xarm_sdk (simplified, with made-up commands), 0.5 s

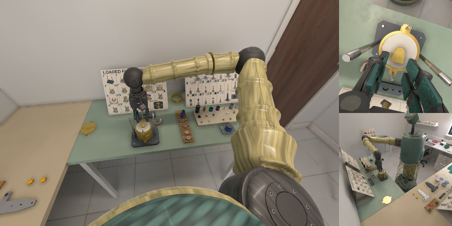R 616 -200 935, -1 0 -100, 43 90 -1, 36. Base. Head -33 44. Camera 118 -46 1448, 60 -40 -69, -55 -83 0
arm.set_servo_cartesian([616.2, -200.3, 934.5, -179.7, -0.3, 154.4])
arm.set_gripper_position(273)
base.move(0.0, 0.0, 0.0)
head.move(-33.5, 44.0)

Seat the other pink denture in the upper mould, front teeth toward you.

arm.set_servo_cartesian([664.1, -276.6, 931.6, -179.5, -0.4, 154.4])
head.move(-33.3, 44.0)
